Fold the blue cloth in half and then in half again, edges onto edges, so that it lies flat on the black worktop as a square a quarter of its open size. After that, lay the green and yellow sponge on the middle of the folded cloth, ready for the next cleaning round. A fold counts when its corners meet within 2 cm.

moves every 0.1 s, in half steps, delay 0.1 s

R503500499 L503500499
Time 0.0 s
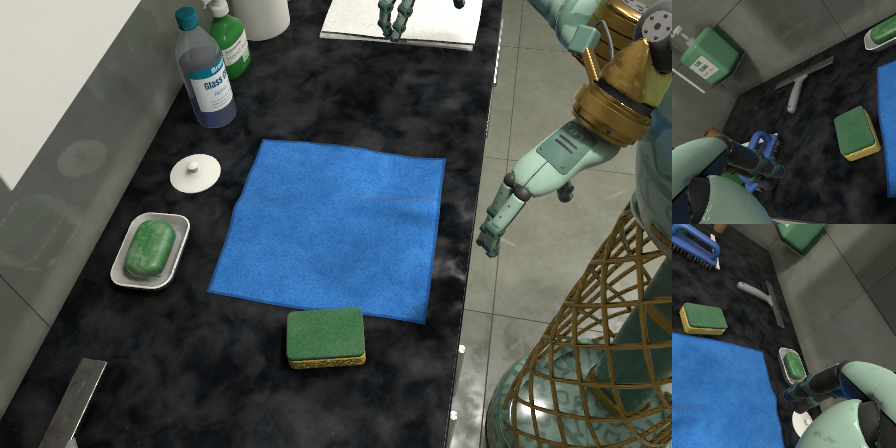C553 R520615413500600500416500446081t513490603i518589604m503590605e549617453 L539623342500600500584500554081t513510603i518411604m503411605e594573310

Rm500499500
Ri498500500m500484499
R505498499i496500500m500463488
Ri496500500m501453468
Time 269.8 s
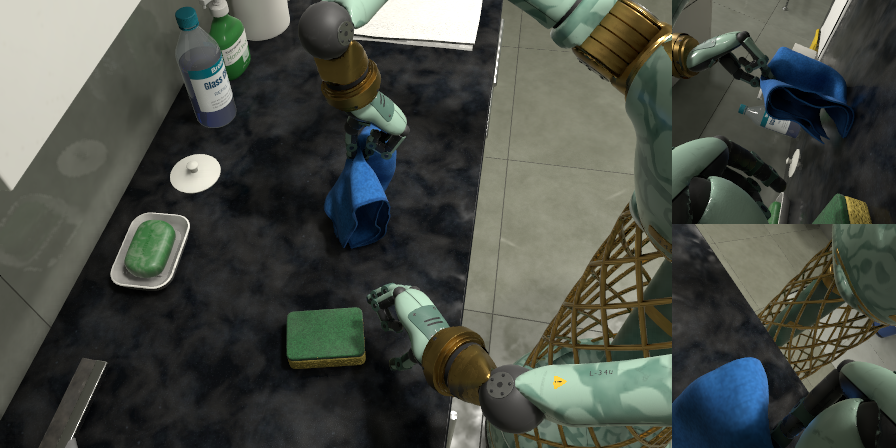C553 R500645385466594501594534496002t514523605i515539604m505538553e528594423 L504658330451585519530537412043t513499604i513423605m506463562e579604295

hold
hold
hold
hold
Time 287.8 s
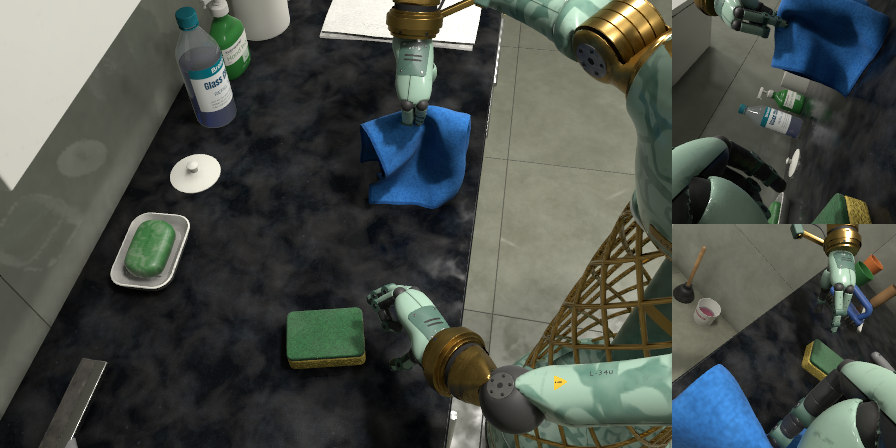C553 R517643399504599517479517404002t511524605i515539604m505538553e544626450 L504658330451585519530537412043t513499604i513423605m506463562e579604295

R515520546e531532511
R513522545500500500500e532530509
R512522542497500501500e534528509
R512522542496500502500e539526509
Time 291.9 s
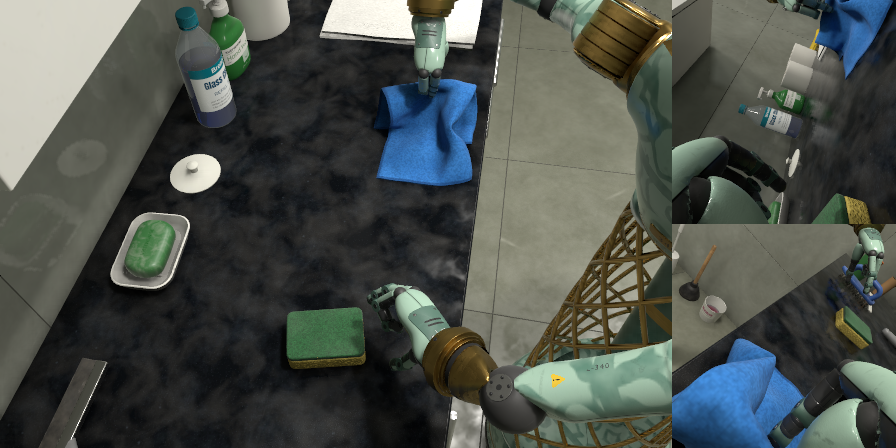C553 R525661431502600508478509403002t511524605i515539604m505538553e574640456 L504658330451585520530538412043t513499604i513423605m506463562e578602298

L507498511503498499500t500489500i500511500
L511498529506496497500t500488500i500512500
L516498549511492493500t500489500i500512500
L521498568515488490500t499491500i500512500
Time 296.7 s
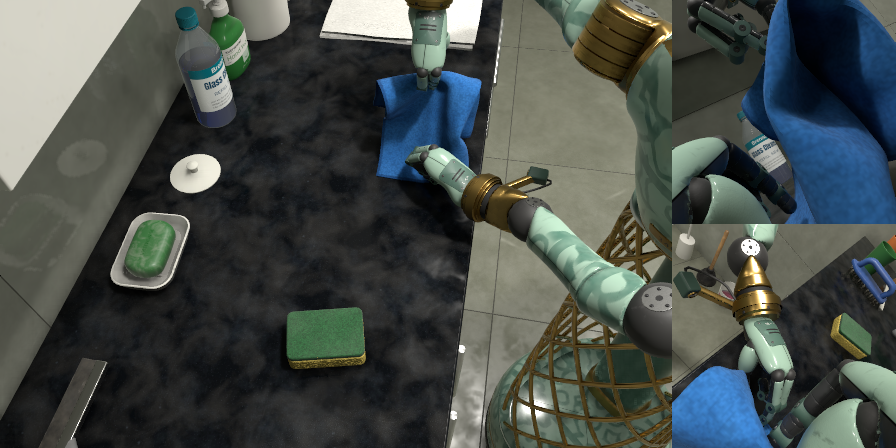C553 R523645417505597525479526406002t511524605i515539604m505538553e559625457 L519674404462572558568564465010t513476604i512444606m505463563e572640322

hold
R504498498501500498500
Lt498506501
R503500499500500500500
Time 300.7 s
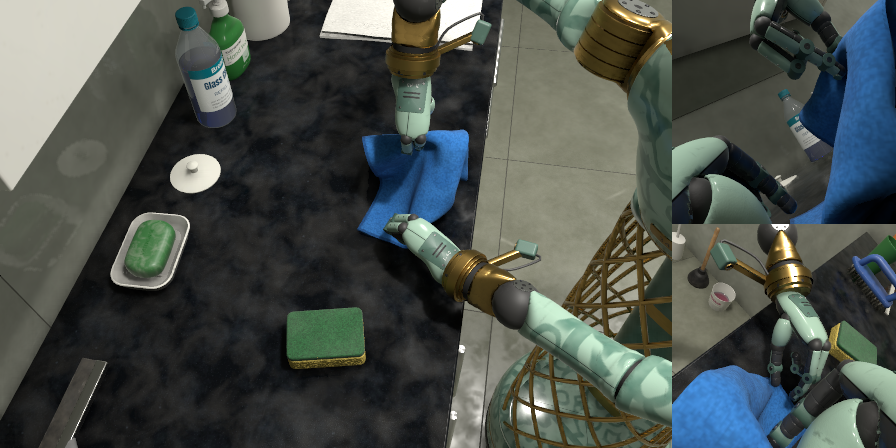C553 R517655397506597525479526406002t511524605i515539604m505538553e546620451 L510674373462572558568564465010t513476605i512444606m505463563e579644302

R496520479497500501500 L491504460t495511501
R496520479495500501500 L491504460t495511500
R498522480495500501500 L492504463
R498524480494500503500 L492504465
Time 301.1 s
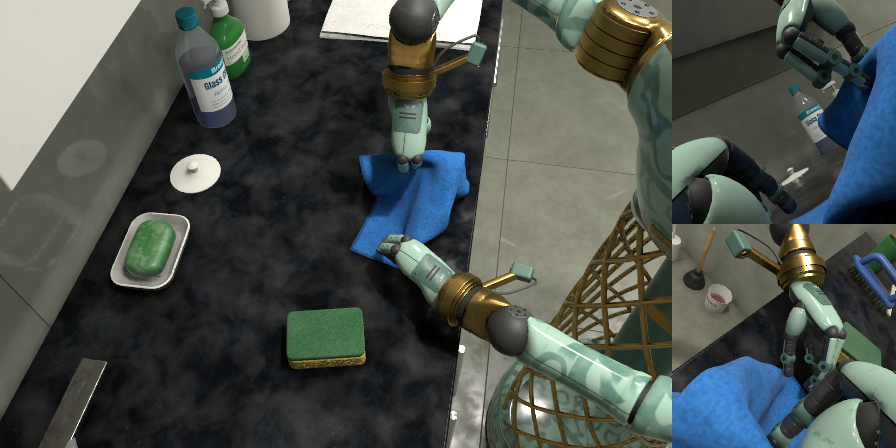C553 R516659392506597523479524405002t511524605i515539604m505538553e544619450 L508674365462572558568564465010t513477605i512444606m505463563e583647300

R497526482492500502500 L492504465
R497526485492500502500 L492504465
R497524485492500502500 L493504468
R499524486492500502500 L495504474
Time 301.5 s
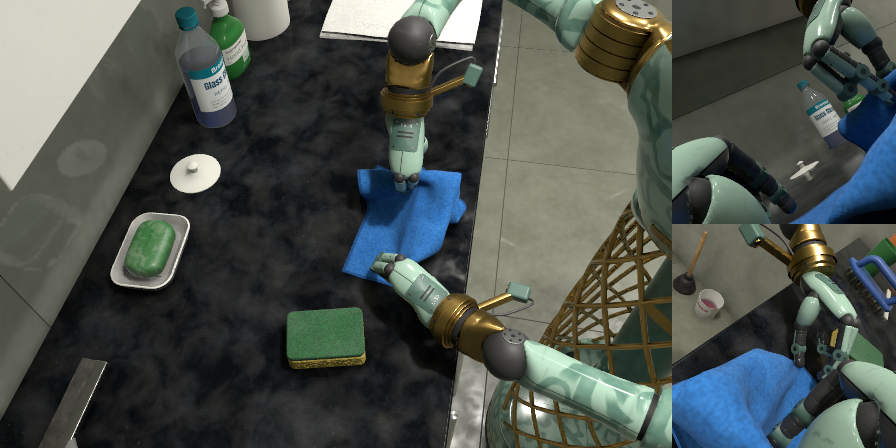C553 R514665388504598518479518404002t511524605i515539604m505538553e543619449 L506674358462572558568564465011t513477604i512444606m505463563e585650299

R500524488489500503500 L495504476
R501524491489500503500 L496504479
R501522494491500504500 L498504483
R502514497494502503500 L500504488
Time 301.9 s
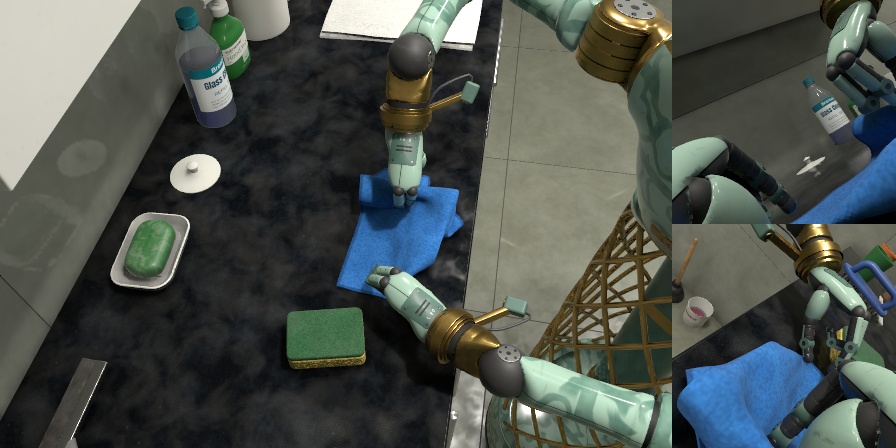C553 R514670386502599511478511403002t511524605i515539604m505538553e543620450 L504674354462572558568564465012t513478604i512444606m505463563e585650299

hold
Lt496509501
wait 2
Lt495508501
R502494497 L502498497
R502486497 L503488495
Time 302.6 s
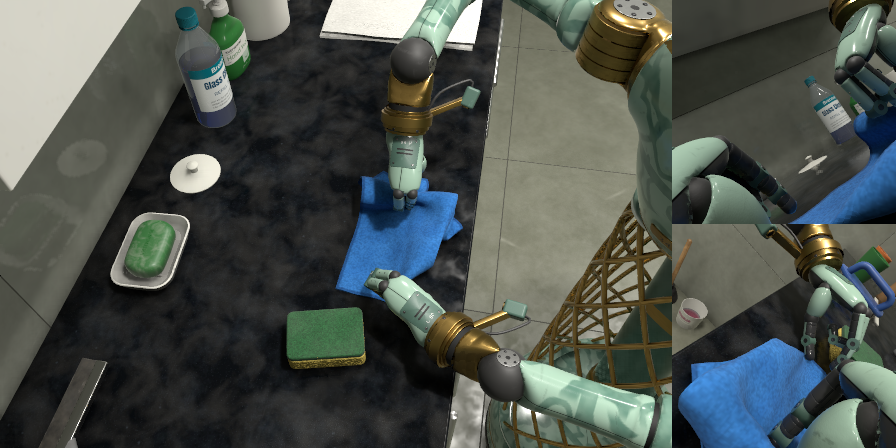C553 R514672385502600508478509403002t511524605i515539604m505538553e544621450 L504674353462572558568564465011t513477604i512444606m505463563e585650299

R503480495 L505478496
R505476496 L507472495t498504500
R506468494 L510468494499502502500t501497500
R505460496 L511464490496504502500t503493500
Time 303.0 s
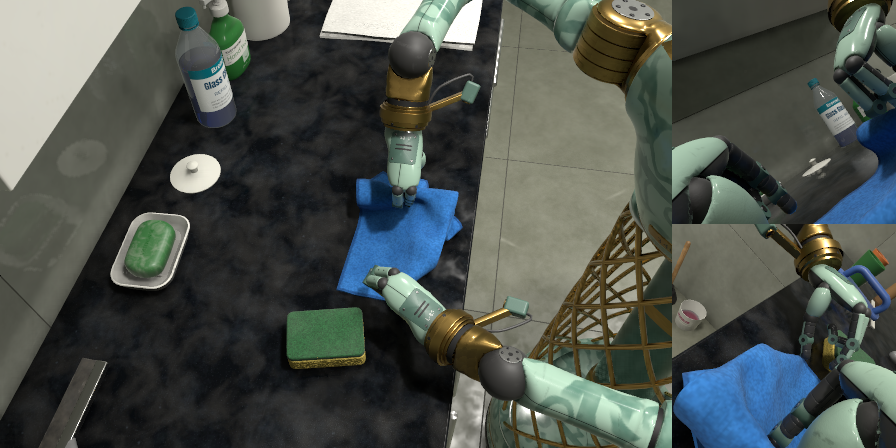C553 R513668384502600509478509403002t511524605i515539604m505538553e544620450 L504670352462572558568564465018t509485605i512444606m505463563e585647296

R503454495500498500500 L510468483491506504500t504493499
R501450494 L510474476485512505500
R501448491 L509480468482514508500
R501446491 L510484464479516508500
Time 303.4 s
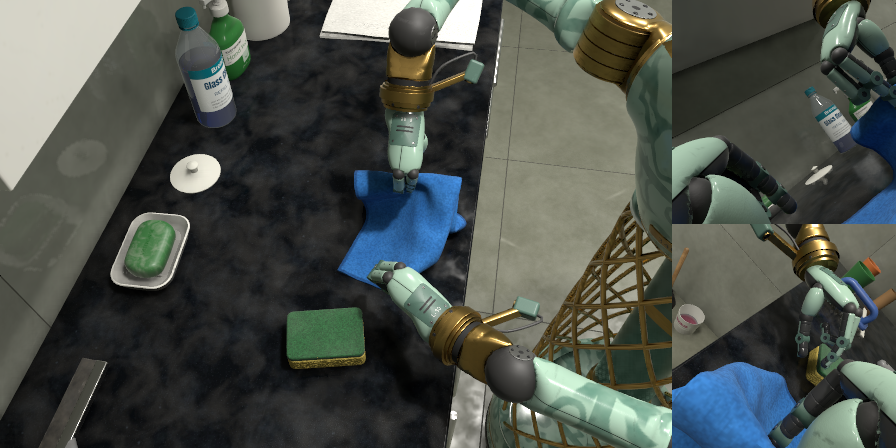C553 R513658383502600508478509403002t511524605i515539604m505538553e543619449 L505664349464575555565563457011t512478605i512444606m505463563e585641291

R502446489 L511486462477516507500
R503444488 L512484463477518507500
R502444485 L512484463476518509500
R501444482 L511486462476516509500
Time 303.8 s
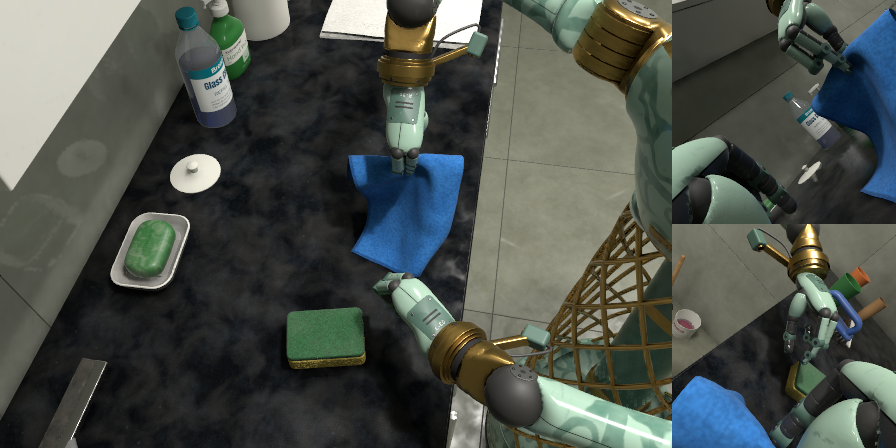C553 R513646381502600509478509403002t511524605i515539604m505538553e539616447 L507661340465582546554558439011t513477604i512444606m505463563e585637288

R499442481 L512486463477516507500
R500444479 L512486463479518508500
R500452472 L511486465479516508500
R497466461 L510488467480514507500
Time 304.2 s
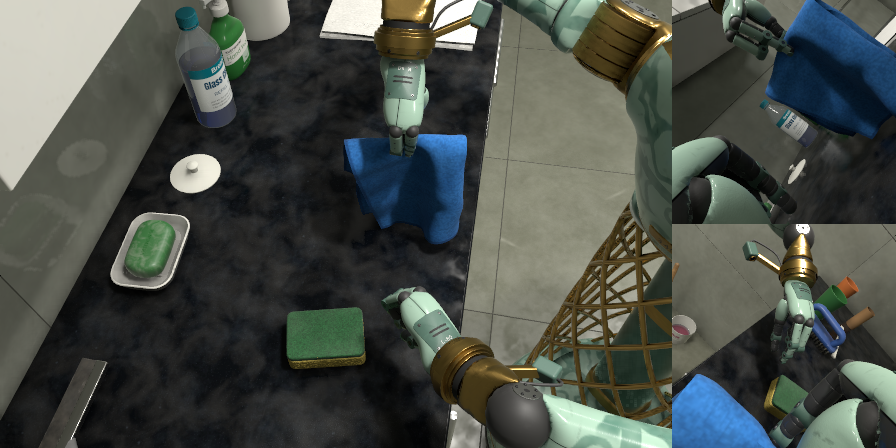C553 R512634377502600509478509403002t511524605i515539604m505538553e535611442 L509658332465586537542549424011t513477604i512444606m505463563e585632286

R496480451 L510490471483512506500
R495492449 L509492480485510505500
R495498453 L508494486491508504500
R496498459 L508496491495506501500
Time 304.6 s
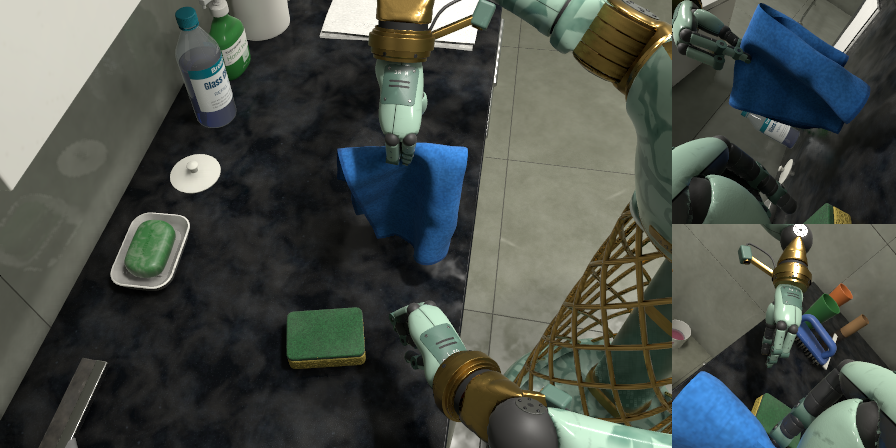C553 R511629367502600509478509403002t511524605i515539604m505538553e530605434 L510656325464589528532540414011t513477604i512444606m505463563e585628285

R498498471e484498472 L506496494496502502500
R501500487 L505498499497500501500
hold
hold
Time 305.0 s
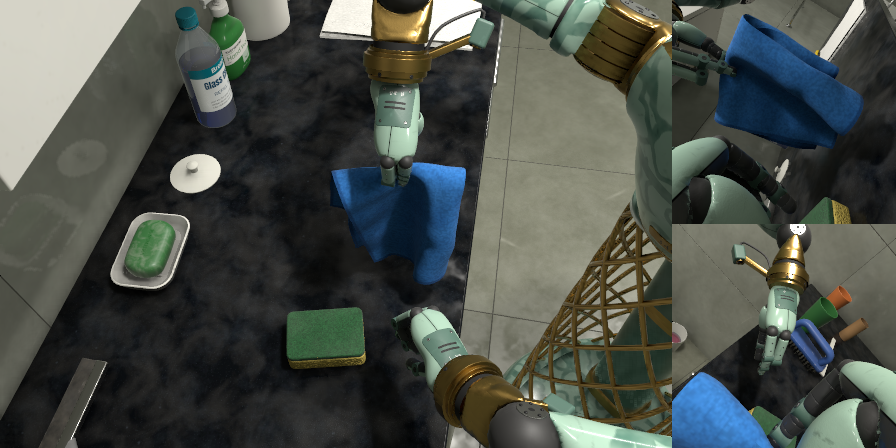C553 R509629361502600509478509403002t511524605i515539604m505538553e527604428 L510655324464590526530538412011t513477604i512444606m505463563e584627285

hold
hold
hold
R505498499
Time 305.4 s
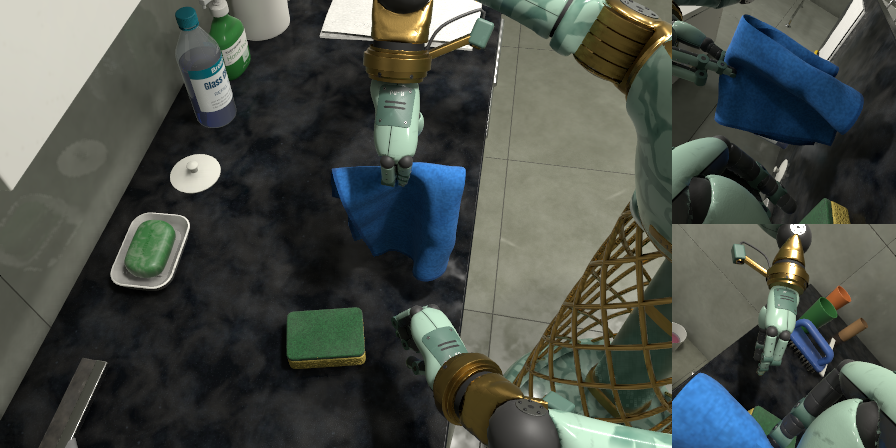C553 R510629361502600508478509403002t511524605i515539604m505538553e527604429 L510655324464590526530537412011t513477604i512444606m505463563e584627285

hold
hold
R504500500
hold
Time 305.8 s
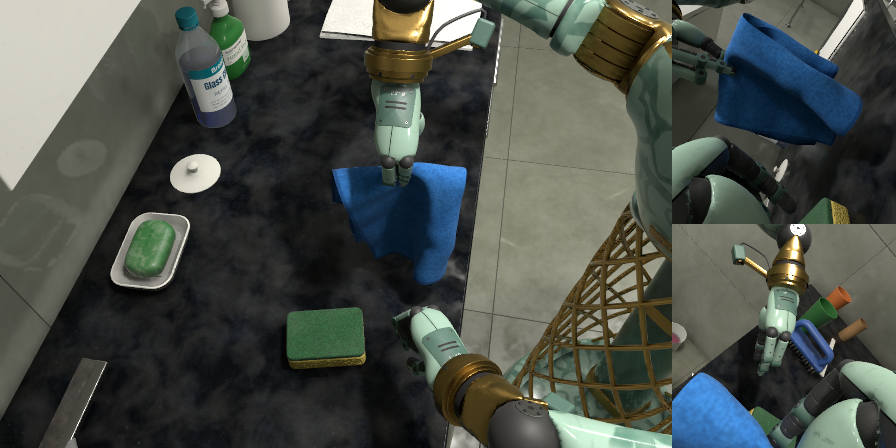C553 R510628361502600509478509403002t511524605i515539604m505538553e527604429 L510655324464590526530537412011t513477604i512444606m505463563e584627285

hold
hold
hold
hold
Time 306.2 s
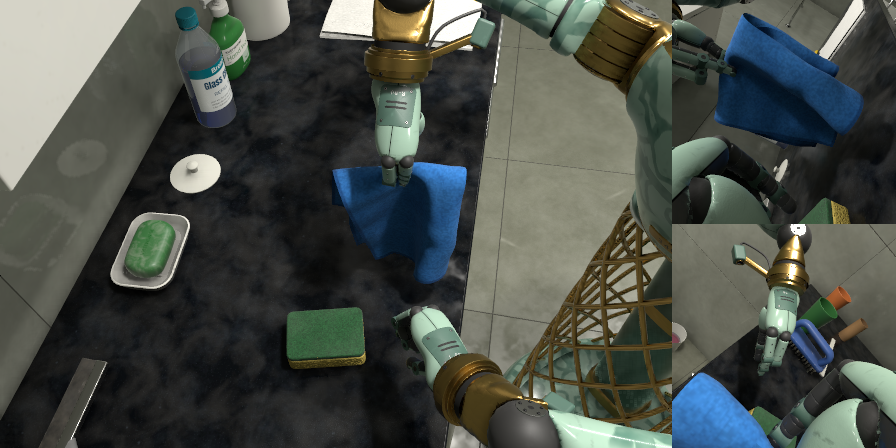C553 R510629361502600508478509403002t511524605i515539604m505538553e527604429 L510655324464590526530537412011t513477604i512444606m505463563e584627285

hold
hold
hold
hold
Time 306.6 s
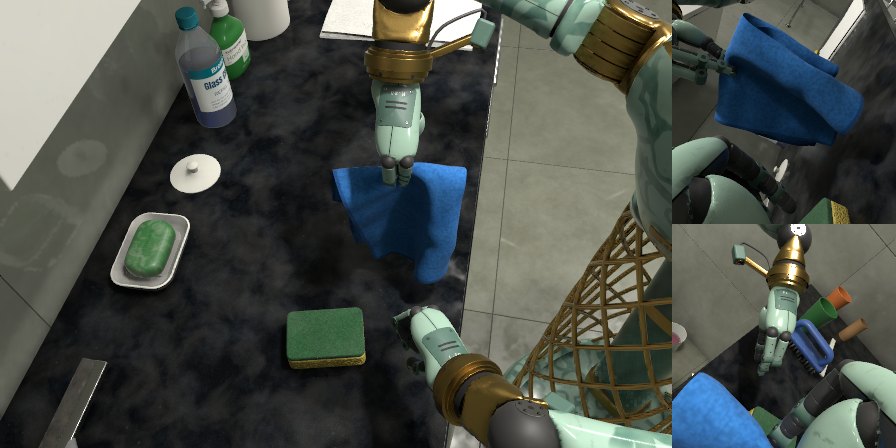C553 R510629361502600509478509403002t511524605i515539604m505538553e527604429 L510655324464590526530537412011t513477604i512444606m505463563e584627285

hold
hold
hold
hold
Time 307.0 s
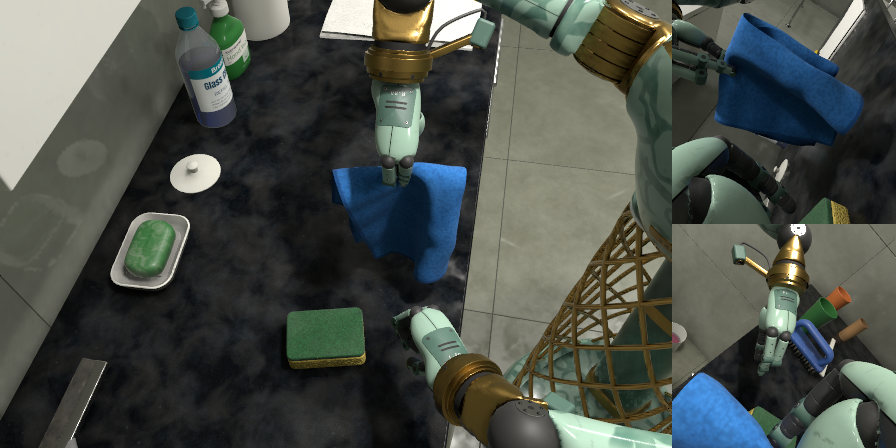C553 R510629361502600509478509403002t511524605i515539604m505538553e527604429 L510655324464590526530537412011t513477604i512444606m505463563e584627285

hold
hold
hold
R508512514496500500500
R512526530492500502500
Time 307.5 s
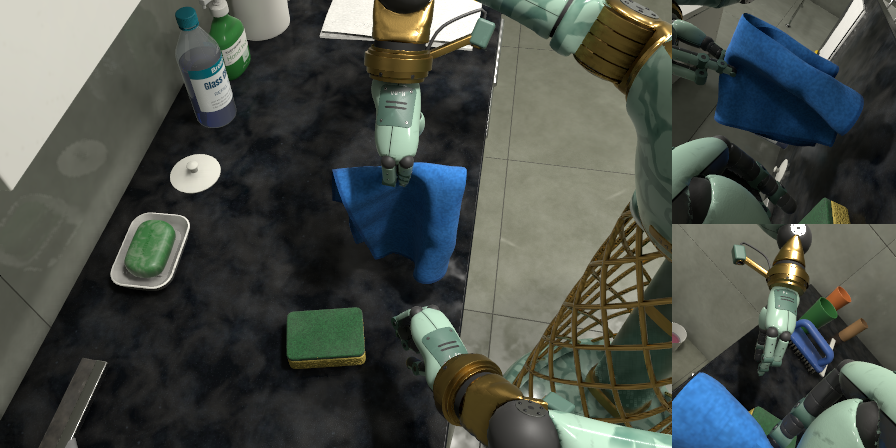C553 R510629361502600509478509403002t511524605i515539604m505538553e527604429 L510655324464590526530537412011t513477604i512444606m505463563e584627285

R512534542489500503500
R513536545489500503500
R514534548489500503500
R514530548490500501500
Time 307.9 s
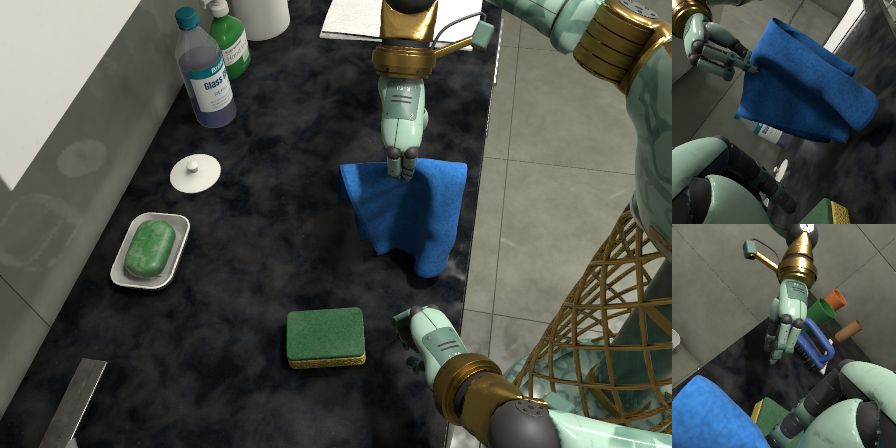C553 R512635369500600501478501402002t511524605i515539604m505538553e533611440 L510655324464590526530537412011t513477604i512444606m505463563e584627285

R514528548490500501500
R513526549492500502500
R513526549494500503500
R515526550495500501500
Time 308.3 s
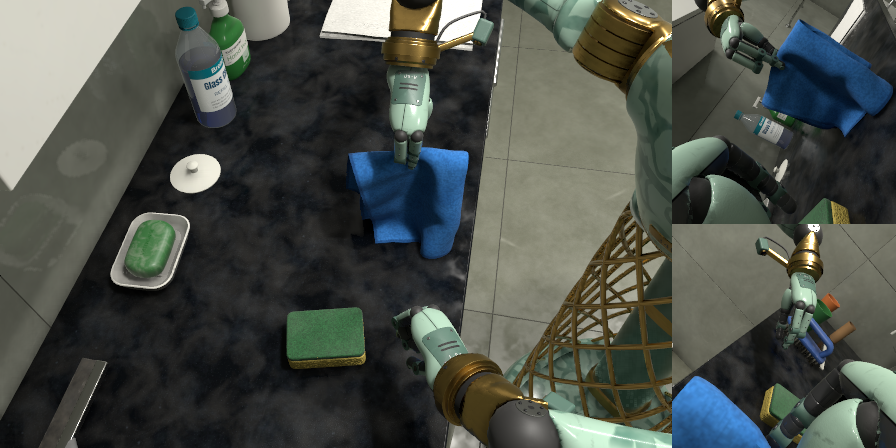C553 R514642380498600493478493403002t511524605i515539604m505538553e544618450 L510655324464590526530537412011t513477604i512444606m505463563e584627285

R515526550495500501500
R513528549495500501500
R514528548495500501500
R514528548496500500500
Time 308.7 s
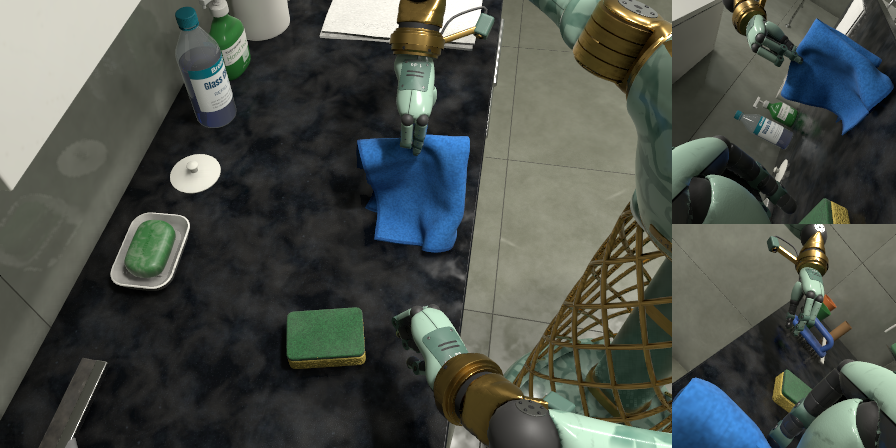C553 R516648391497599488478487403002t511524605i515539604m505538553e556624456 L510655324464590526530537412011t513477604i512444606m505463563e584627285

R513528545496500500500
R511528544495500501500
R512530542494500503500
R512532542495500501500
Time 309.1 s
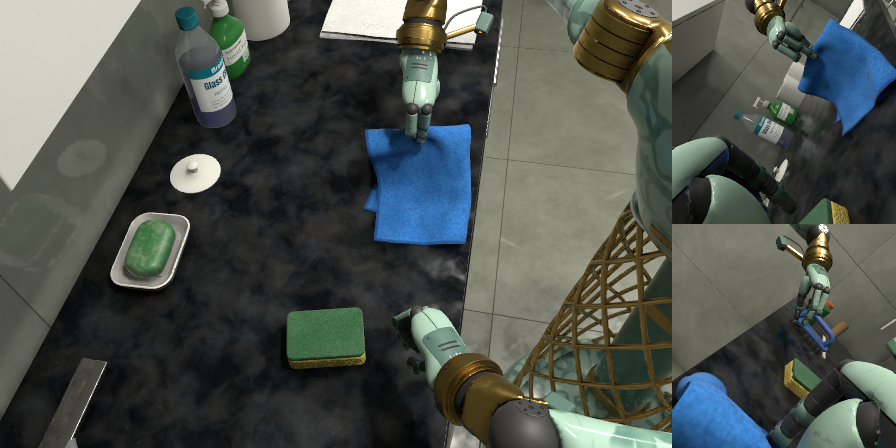C553 R518654401496598483478483404002t511524605i515539604m505538553e567629458 L510655324464590526530537412011t513477604i512444606m505463563e584627286

R512532539495500501500
R509530536495500501500
R509530533495500501500
R508532530495500501500
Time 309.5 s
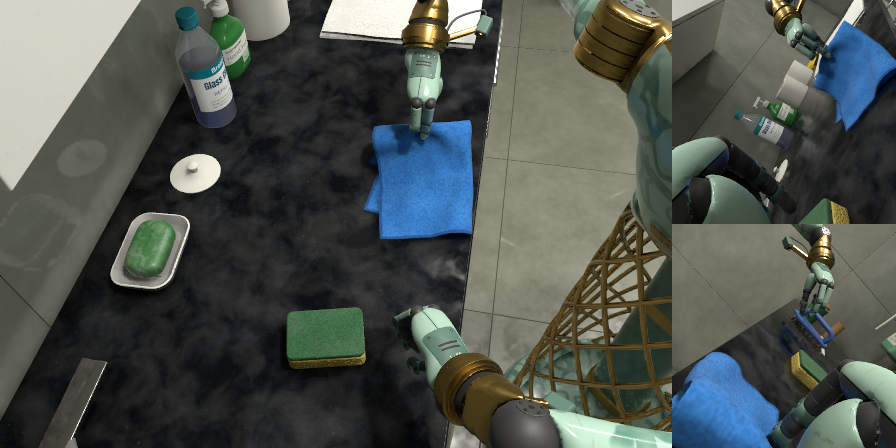C553 R520661409495597478478477405002t511524605i515539604m505538553e575633458 L510655324464590526530537412011t513477604i512444606m505463563e584627286

R510530527
R510528527497500501500
R508526526
R507522520
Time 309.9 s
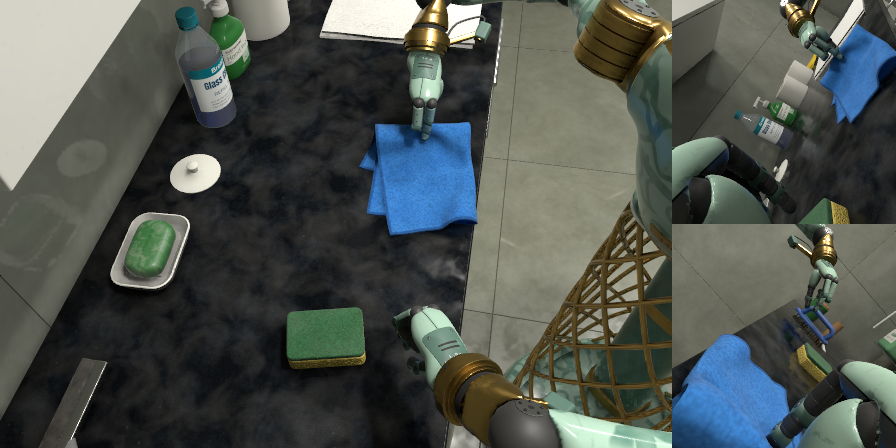C553 R521668416494596474479474406002t511524605i515539604m505538553e579635457 L510655324464590526530537412011t513477604i512444606m505463563e584627286

R506512510
hold
hold
hold
hold
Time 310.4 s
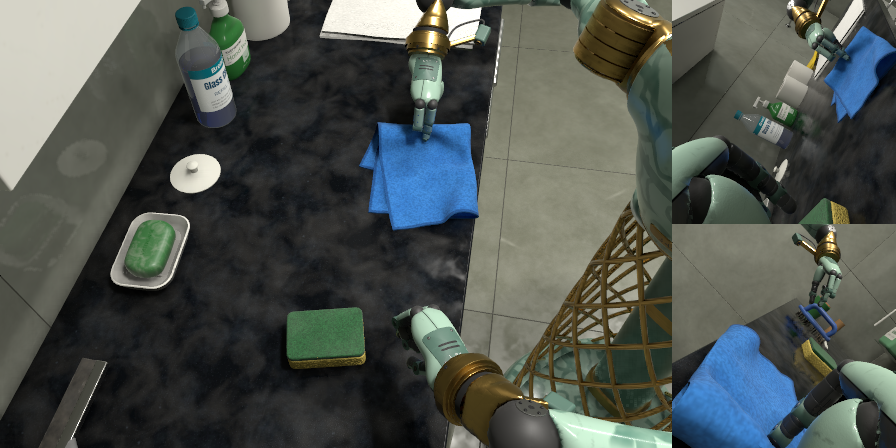C553 R522671418494596474479474406002t511524605i515539604m505538553e580636457 L510655324464590526530537412011t513477604i512444606m505463563e584627286

hold
Rt502507498i501498499m500499502
Rt502500499i499511501m500498506
Rt502495500i498520501m500499506
Rt501494500i498519500m500500505
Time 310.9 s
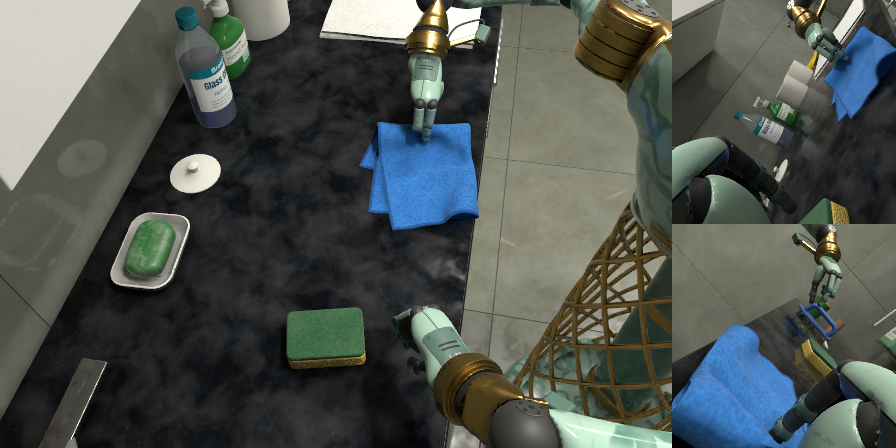C553 R522671418494596474479474406003t512524604i515545605m505536556e580636457 L510655324464590526530537412011t513477604i512444606m505463563e584627286

Ri498512500m500500505
Ri499504500
Rm500500502
R503496499
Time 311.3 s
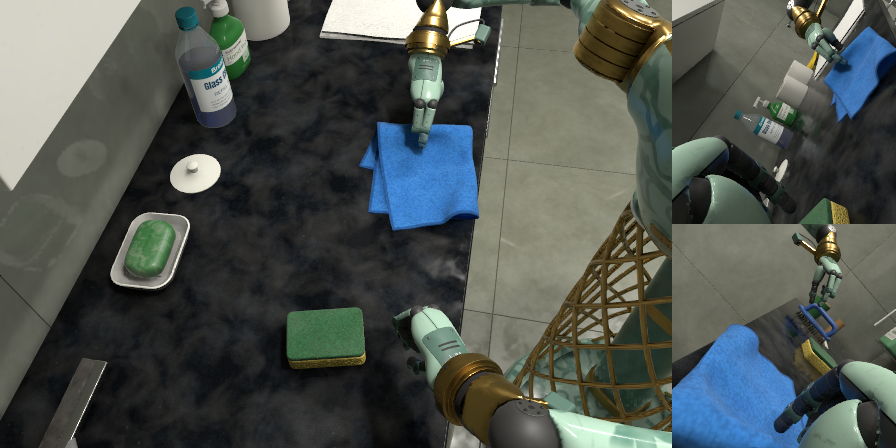C553 R522671418494596474479474406016t513519604i512560605m505536562e580636457 L510655324464590526530537412011t513477604i512444606m505463563e584627286

R503484499
R504470498502500501500
R503464488504500500500
R500468472508500498500
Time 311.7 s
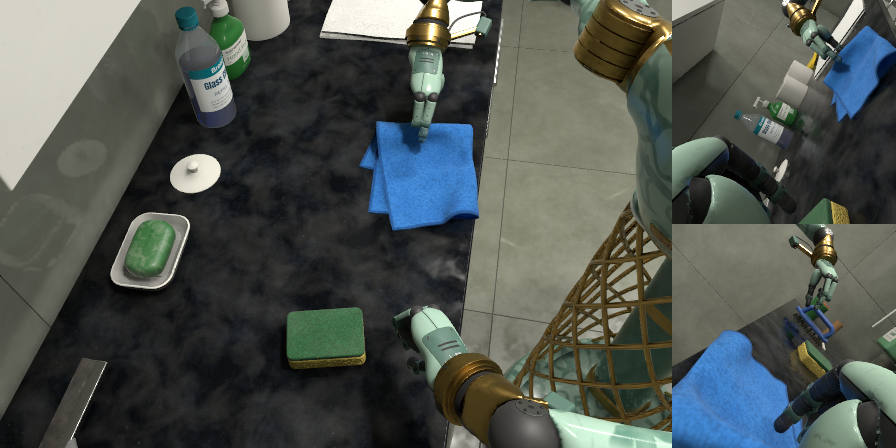C553 R522667418494597475479475406017t513519604i512560605m505536562e580635457 L510655324464590526530537412011t513477604i512444606m505463563e584627286

R498484452514500496500
R497504438519500495500
R496514432521500496500
R496514435518500497500
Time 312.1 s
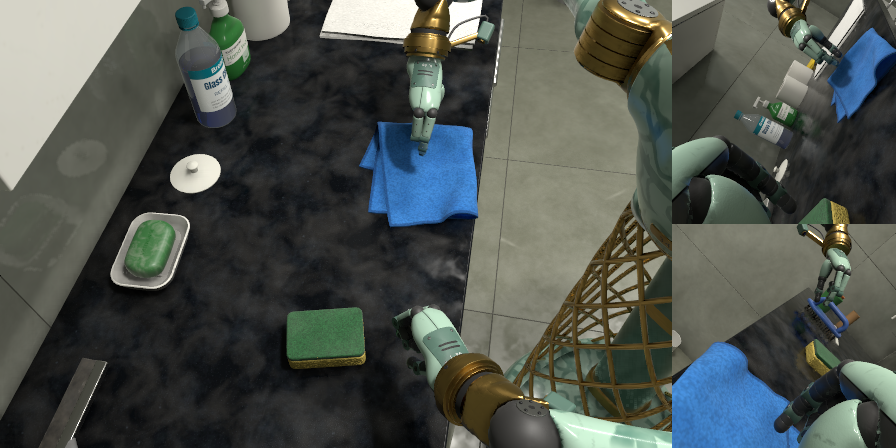C553 R521665408497599487478487403017t513519604i512560605m505536562e575630459 L510655324464590526530537412011t513477604i512444606m505463563e584627286

R499510446515500497500
R500508461511500497500
R502504480505500499500
R503500495
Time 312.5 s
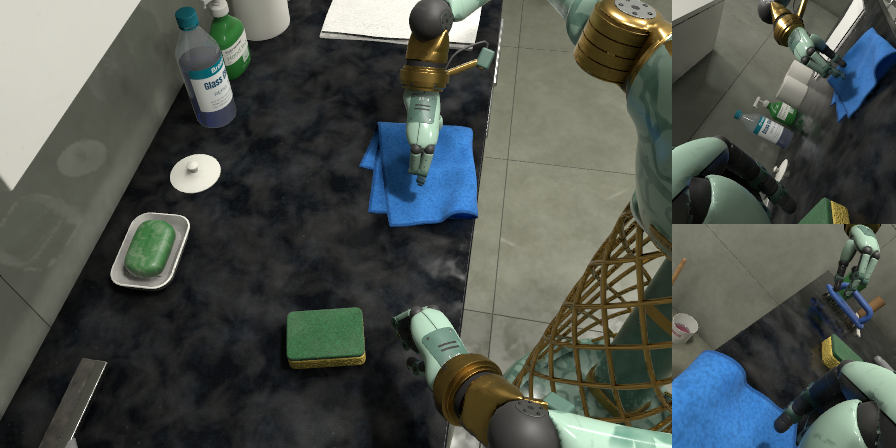C553 R520667398500600498478498402017t513519604i512560605m505536562e564626458 L510655324464590526530537412011t513477604i512444606m505463563e584627286

hold
hold
R503500499
hold
R502506492
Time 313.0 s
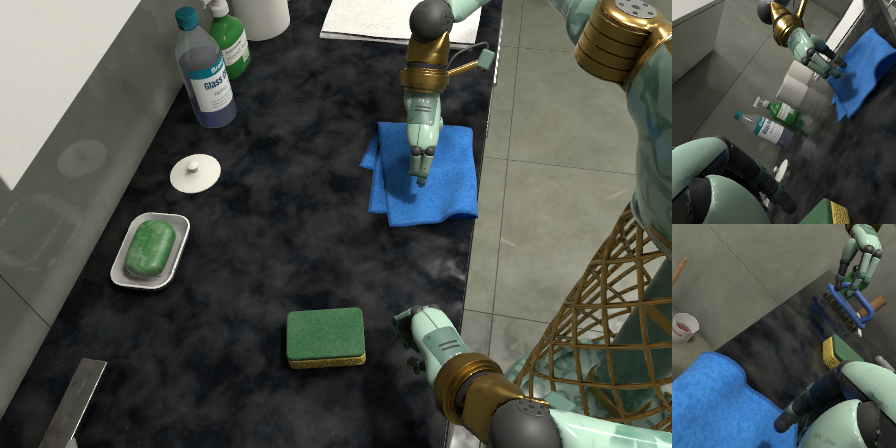C553 R520667398500600498478498402017t513519604i512560605m505536562e563625458 L510655324464590526530537412011t513477604i512444606m505463563e584627286

R501516482497500501500
R501524478495500501500
R501528482
R503526488496500502500
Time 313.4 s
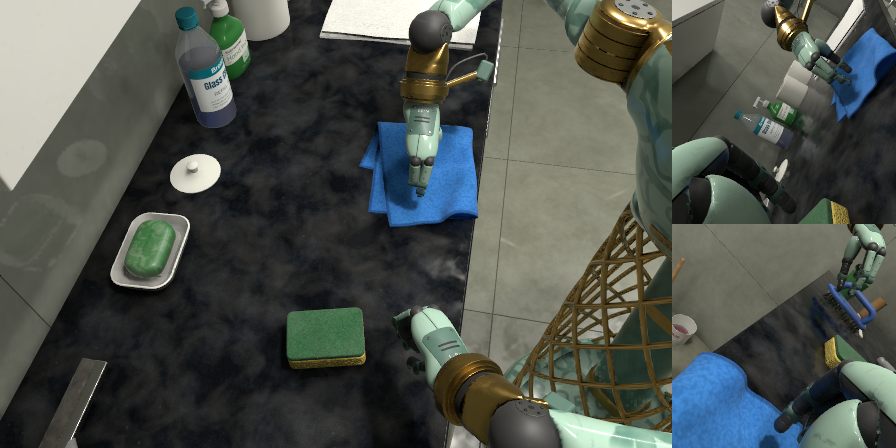C553 R519671394499600496478496403017t513519604i512560605m505536562e561625458 L510655324464590526530537412011t513477604i512444606m505463563e584627286

R503524495
R503518499
R503508499
hold
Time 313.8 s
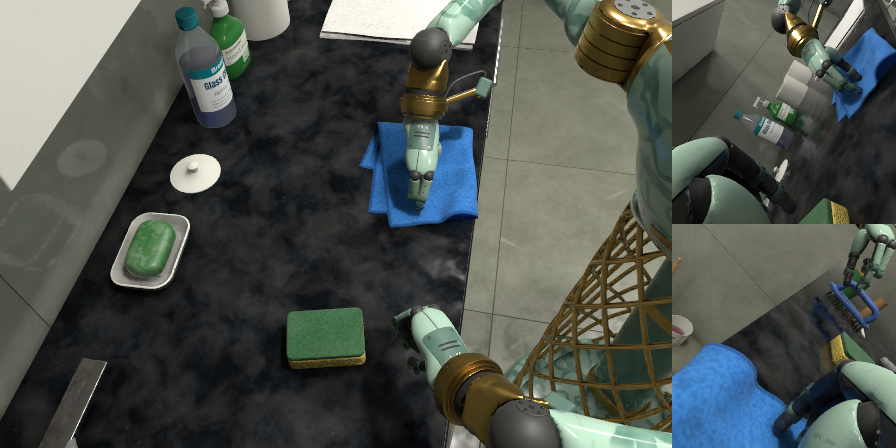C553 R519675393498600495478494403017t512519604i512560605m505536562e560625457 L510655324464590526530537412011t513477604i512444606m505463563e584627286

Rt501500501
hold
R501506491t501501501
R499504478
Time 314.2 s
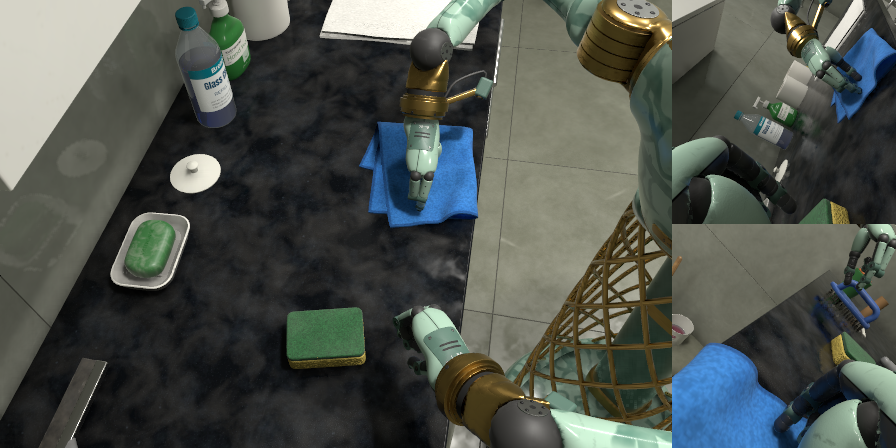C553 R519675393498600495478495403017t513519604i512560605m505536562e559625457 L510655324464590526530537412011t513477604i512444606m505463563e584627286

R496504467
R495504460
R495504458t501504500
R495504458t501505500
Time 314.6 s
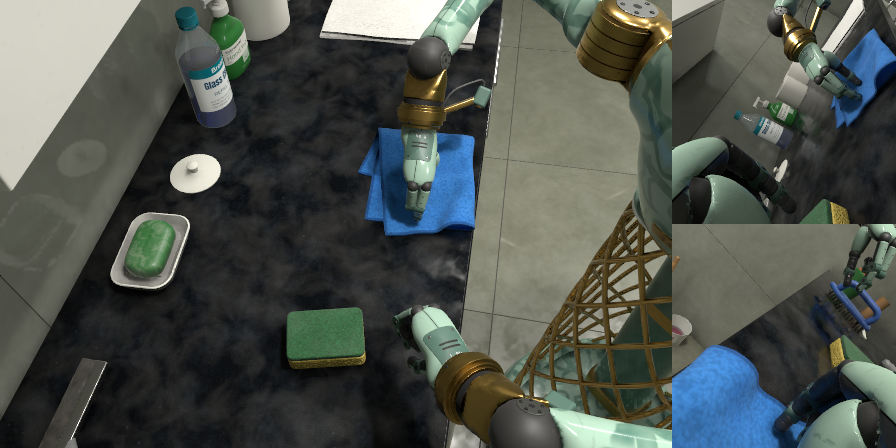C553 R518675387499600495478495403019t512516605i512560605m505536562e553623455 L510655324464590526530537412011t513477604i512444606m505463563e584627286

R496504459
R496506459t501505499
R496506459
R495504458t501504499
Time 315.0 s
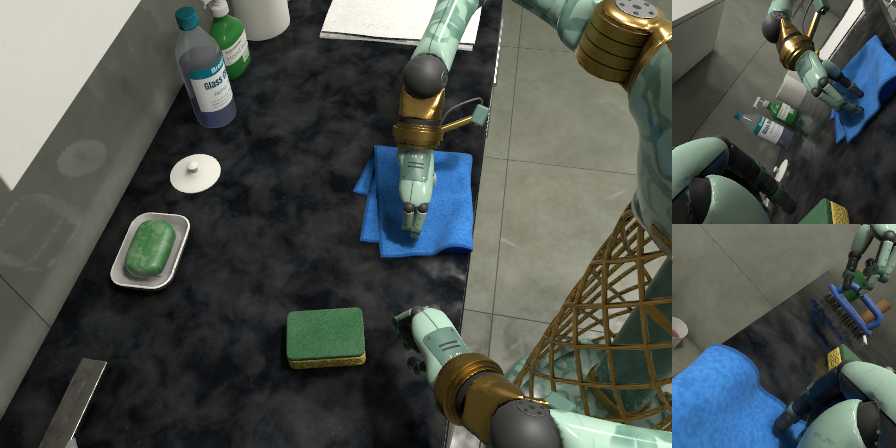C553 R516675378499600495478495403017t512518605i512560605m505536562e545621451 L510655324464590526530537412011t513477604i512444606m505463563e584627286

R494502459
R495498465
R498484476
R502468489t501501500
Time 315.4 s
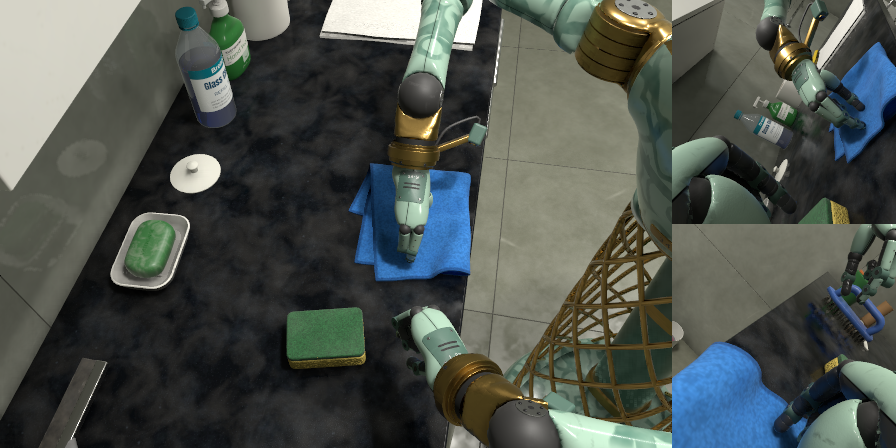C553 R514675370499600495478495403015t513521604i512560605m505536562e537619445 L510655324464590526530537412011t513477604i512444606m505463563e584627286

R494458506t500499500
R478458522500500500500t499498501
R465462533503500499500
R455470536505500499500t499498500
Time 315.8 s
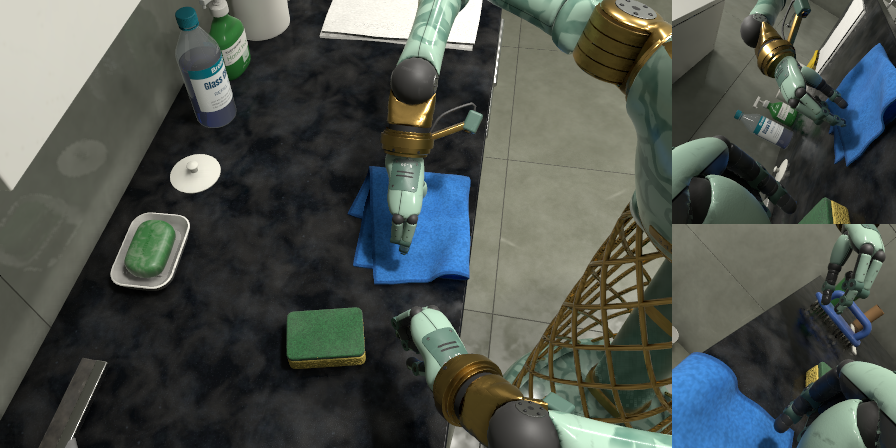C553 R511667371499600495478495403015t513521604i512560605m505536562e538618446 L510655324464590526530537412011t513477604i512444606m505463563e584627285

R452474539t500499500
R452474539504500500500
R458478536504500500500
R468482527504500500500
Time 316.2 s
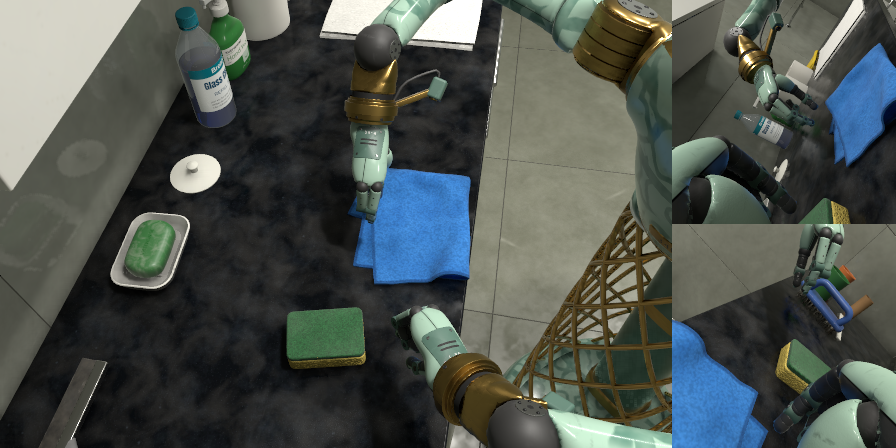C553 R501661380500600498478498402016t513519605i512560605m505536562e538618446 L510655324464590526530537412011t513477604i512444606m505463563e584627285

R481488517
R494494506
hold
hold
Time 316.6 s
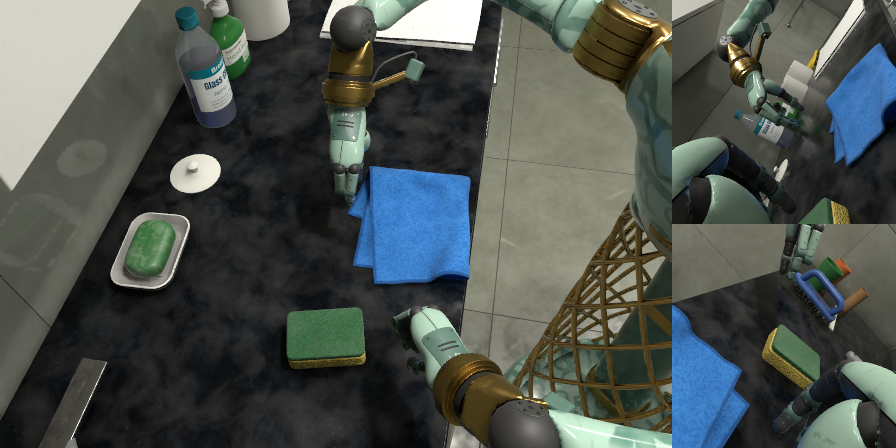C553 R495659384500600500478500402017t513519605i512560605m505536562e537617445 L510655324464590526530537412011t513477604i512444606m505463563e584627285

L505502507500494496500t500504500i500496500
L506504517501488491500
L506506529502482485500
L508508537504474481500
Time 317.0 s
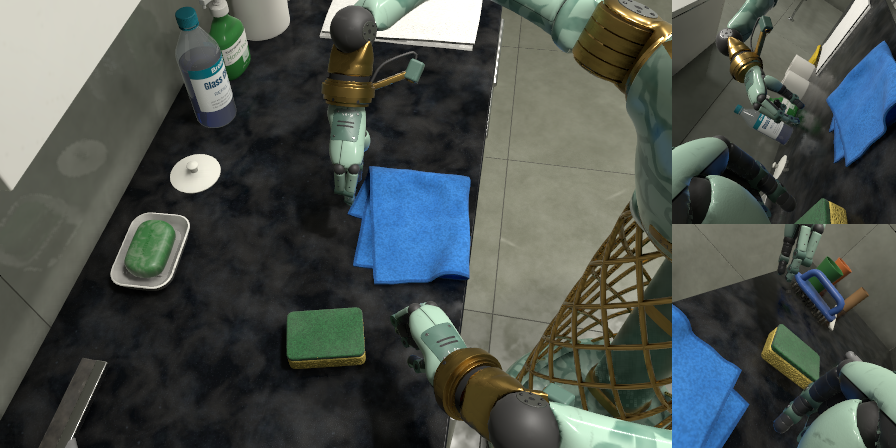C553 R495659384500600500478500402017t513519605i512560605m505536562e537617445 L510656326466591525535536414015t513480604i513442606m505463563e585626285

L510510543506470478500e495488504
L509512545505468475500e486482512
L508512546504466474500e483470518
L508510546505466475500
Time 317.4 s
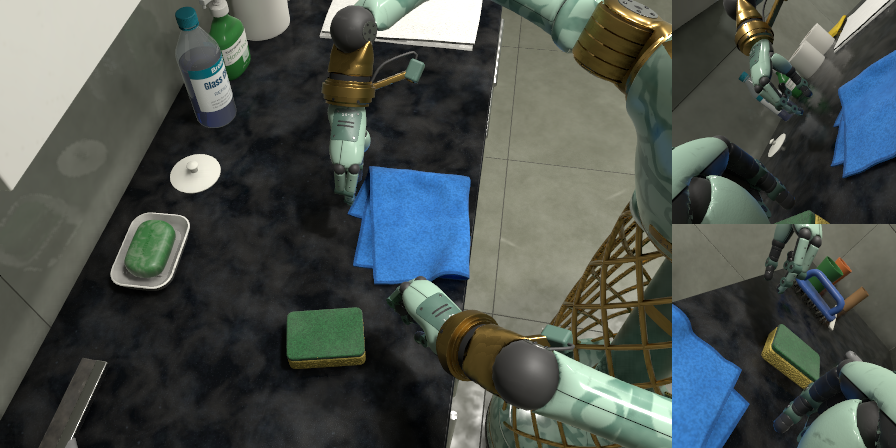C553 R495659384500600500478500402017t513519605i512560605m505536562e537617445 L511658334477595521558531425017t512481604i513441606m505463563e584622285

L508512546508466475500
L504514544508466475500
L502516540511466477500
L501518538515466479500
